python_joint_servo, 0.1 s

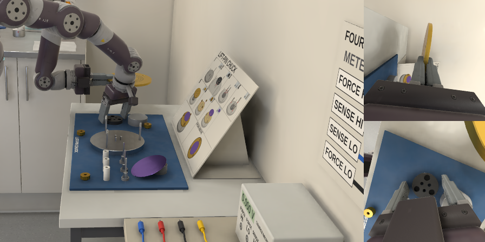R joints -34 78 14 35 26 54 -104, 475 188 27, -18 30 -94, 85 53 1, 76. L joints 25 41 81 69 -17 -100 -93, 468 310 118, 99 15 -1, 1 0 100, 8. Torso joints 842. Base. Camera 384 -1461 642, 18 92 -35, 98 -16 8
right.servo_j([-0.597, 1.364, 0.253, 0.612, 0.453, 0.941, -1.812])
right.gripper.move(0.076)
left.servo_j([0.439, 0.709, 1.410, 1.212, -0.294, -1.748, -1.628])
left.gripper.move(0.008)
torso.move(0.842)
base.move(0.000, 0.000, 0.000)

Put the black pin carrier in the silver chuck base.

right.servo_j([-0.597, 1.363, 0.254, 0.613, 0.452, 0.940, -1.812])
left.servo_j([0.439, 0.715, 1.411, 1.205, -0.295, -1.758, -1.628])
left.gripper.move(0.000)
